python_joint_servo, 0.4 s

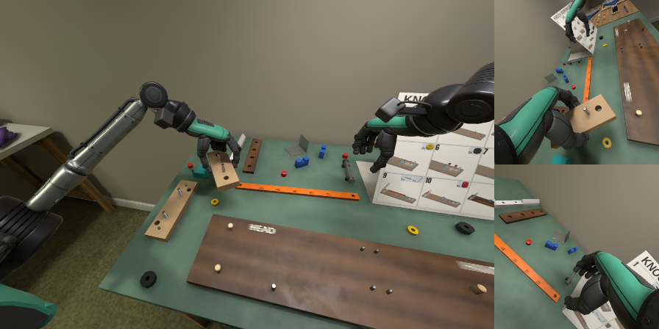R joints 99 63 -82 114 -109 68 -140, 533 -191 151, 0 -1 -100, 97 25 0, 52, tips 15 13 124, 21 80 125, 4 80 125, -12 81 122, -28 83 110. L joints 52 51 -30 105 91 -83 -16, 480 168 118, -16 -13 -98, -52 85 -3, 52, tips 15 -13 124, 23 -80 126, 6 -80 126, -10 -43 56, -22 -42 51. Torso joints 230. Base. Head 12 34. Camera 148 18 438, 72 17 -67, 21 -98 -3
right.servo_j([1.724, 1.096, -1.439, 1.991, -1.910, 1.189, -2.447])
right.gripper.move(0.052)
right.move_thumb(0.015, 0.013, 0.124)
right.move_index(0.021, 0.080, 0.125)
right.move_middle(0.004, 0.080, 0.125)
right.move_ring(-0.012, 0.081, 0.122)
right.move_little(-0.028, 0.083, 0.110)
left.servo_j([0.899, 0.881, -0.516, 1.840, 1.580, -1.447, -0.284])
left.gripper.move(0.052)
left.move_thumb(0.015, -0.013, 0.124)
left.move_index(0.023, -0.080, 0.126)
left.move_middle(0.006, -0.080, 0.126)
left.move_ring(-0.010, -0.043, 0.056)
left.move_little(-0.022, -0.042, 0.051)
torso.move(0.230)
base.move(0.000, 0.000, 0.000)
head.move(0.210, 0.592)

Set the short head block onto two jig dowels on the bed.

left.servo_j([0.941, 0.818, -0.548, 1.793, 1.675, -1.570, -0.494])
left.gripper.move(0.036)
left.move_thumb(0.016, -0.025, 0.123)
left.move_index(0.023, -0.074, 0.125)
left.move_middle(0.006, -0.073, 0.124)
left.move_ring(-0.010, -0.042, 0.056)
head.move(0.208, 0.593)
